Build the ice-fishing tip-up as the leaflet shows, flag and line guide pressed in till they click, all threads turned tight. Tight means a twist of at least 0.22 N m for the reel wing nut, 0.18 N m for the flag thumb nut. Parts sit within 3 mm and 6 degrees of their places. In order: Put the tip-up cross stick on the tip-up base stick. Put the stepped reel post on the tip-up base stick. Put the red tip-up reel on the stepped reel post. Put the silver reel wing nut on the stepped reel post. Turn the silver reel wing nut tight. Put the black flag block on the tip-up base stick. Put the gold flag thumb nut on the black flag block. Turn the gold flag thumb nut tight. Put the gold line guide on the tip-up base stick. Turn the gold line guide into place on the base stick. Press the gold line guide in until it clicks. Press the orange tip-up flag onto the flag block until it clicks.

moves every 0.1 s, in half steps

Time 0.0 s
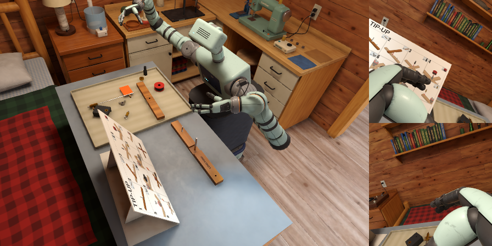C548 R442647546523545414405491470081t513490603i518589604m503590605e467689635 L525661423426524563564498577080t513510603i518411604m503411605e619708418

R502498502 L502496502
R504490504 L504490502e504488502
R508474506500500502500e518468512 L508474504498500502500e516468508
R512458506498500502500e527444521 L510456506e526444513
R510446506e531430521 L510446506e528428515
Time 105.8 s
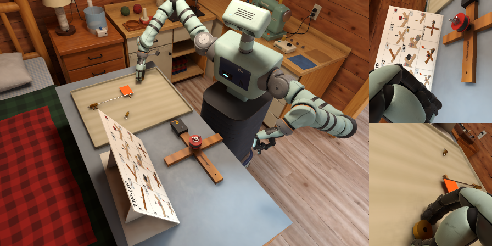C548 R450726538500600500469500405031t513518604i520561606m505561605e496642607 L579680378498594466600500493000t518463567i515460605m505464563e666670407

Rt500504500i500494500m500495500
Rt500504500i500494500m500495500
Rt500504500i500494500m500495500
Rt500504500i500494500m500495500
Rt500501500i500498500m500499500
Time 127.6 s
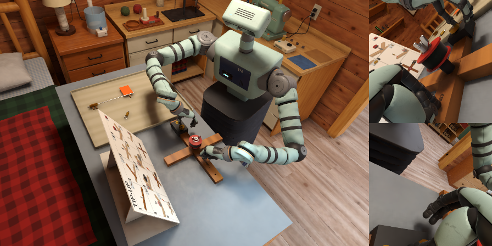C548 R516718443499600500600501500040t516510605i520562605m506562605e473676509 L535724400467594510590534472000t518463567i514458605m505464563e635714406

R524498503t498512499
R516500510t496510499
R492500514t496505499
R468498511t499498500
R460500499t500496500
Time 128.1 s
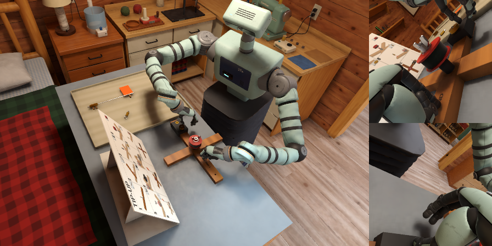C548 R514718445500600500600500500030t512520604i520562605m506562605e472676511 L535724400467594510590534472000t518463567i514457605m505464563e635714406

R462500487t500496501
R473500473
R485500468
R495498478498500500500
hold
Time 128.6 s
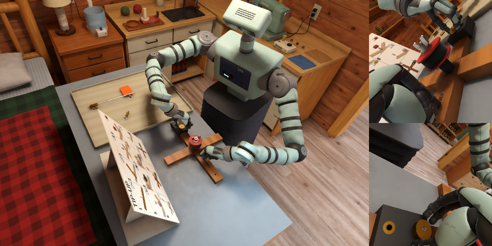C548 R510718439500600500600500500033t512517605i520562605m506562605e474676507 L535724400467594510590534472000t518463567i514457605m505464563e635714406

R498500500
hold
Rt500504500i500497500m500498500
Rt500506500i500495500m500492500
Rt500506500i500495500m500490500
Rt500505500i500495500m500495500
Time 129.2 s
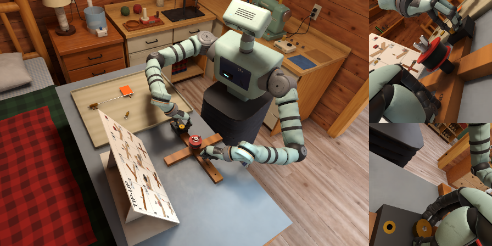C548 R510718439500600500600500500024t512521605i520558605m506556605e474676507 L535724400467594510590534472000t518463567i514457605m505464563e635714406

Rt501500500i500495500m499500500
R498500500t501504499i500499500m500498499
Rt501513497i499496499m500493498
Rt501515496i499495498
Rt501515496i499493498m499493498
Rt501516495m499492497
Ri499493498
R498502500m500493497
R498502500502500500500
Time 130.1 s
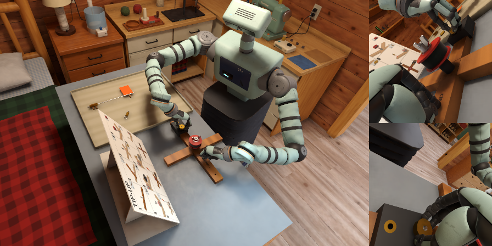C548 R509718439500600500600500500019t513524604i520556605m505554605e474676507 L535724400467594510590534472000t518463567i514457605m505464563e635714406

R500502500502506500500t501516495i499492498m500492497
R498502500500516500500t502518494i499491498m500491497 Li499497500
R498502500500534500500t502521493i499490497m500491496 Li499497500
R498502500500552500500t503522492m500490496e475494541
R498502500500562500500i498490497
